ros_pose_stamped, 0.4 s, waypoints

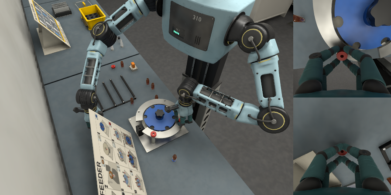R 527 -197 877, 0 1 -100, -82 -57 -1, 0, tips 19 -2 130, 19 6 131, -19 3 130, -19 -5 130. L 243 117 945, 0 0 -100, -47 -88 0, 8, tips 19 10 131, 19 -14 131, -19 -13 131, -19 9 131. Base. Camera 742 396 1753, -46 -47 -76, -70 71 -2
right_pose: {position: {x: 0.5271, y: -0.1970, z: 0.8771}, orientation: {x: -0.885, y: 0.466, z: 0.001, w: 0.005}}
right_gripper: {position: 0.0000}
right_thumb: {thumb_x: 0.0188, thumb_y: -0.0024, thumb_z: 0.1302}
right_index: {index_x: 0.0186, index_y: 0.0057, index_z: 0.1307}
right_middle: {middle_x: -0.0186, middle_y: 0.0035, middle_z: 0.1301}
right_ring: {ring_x: -0.0186, ring_y: -0.0046, ring_z: 0.1304}
left_pose: {position: {x: 0.2428, y: 0.1172, z: 0.9452}, orientation: {x: 0.970, y: -0.243, z: 0.000, w: 0.001}}
left_gripper: {position: 0.0079}
left_thumb: {thumb_x: 0.0186, thumb_y: 0.0104, thumb_z: 0.1311}
left_index: {index_x: 0.0186, index_y: -0.0137, index_z: 0.1307}
left_middle: {middle_x: -0.0186, middle_y: -0.0129, middle_z: 0.1307}
left_ring: {ring_x: -0.0186, ring_y: 0.0093, ring_z: 0.1311}
base: {forward: 0.0000, left: 0.0000, turn_left: 0.000}

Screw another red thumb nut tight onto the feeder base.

right_pose: {position: {x: 0.5273, y: -0.1965, z: 0.8771}, orientation: {x: -0.885, y: 0.466, z: 0.002, w: 0.004}}
right_gripper: {position: 0.0004}
right_thumb: {thumb_x: 0.0187, thumb_y: 0.0037, thumb_z: 0.1271}
right_index: {index_x: 0.0186, index_y: -0.0055, index_z: 0.1252}
right_middle: {middle_x: -0.0186, middle_y: -0.0072, middle_z: 0.1250}
right_ring: {ring_x: -0.0186, ring_y: 0.0065, ring_z: 0.1249}
left_pose: {position: {x: 0.2429, y: 0.1176, z: 0.9450}, orientation: {x: 0.960, y: -0.281, z: -0.001, w: 0.001}}
left_gripper: {position: 0.0000}
left_thumb: {thumb_x: 0.0185, thumb_y: 0.0059, thumb_z: 0.1286}
left_index: {index_x: 0.0186, index_y: -0.0047, index_z: 0.1277}
left_middle: {middle_x: -0.0186, middle_y: -0.0031, middle_z: 0.1274}
left_ring: {ring_x: -0.0186, ring_y: 0.0010, ring_z: 0.1278}
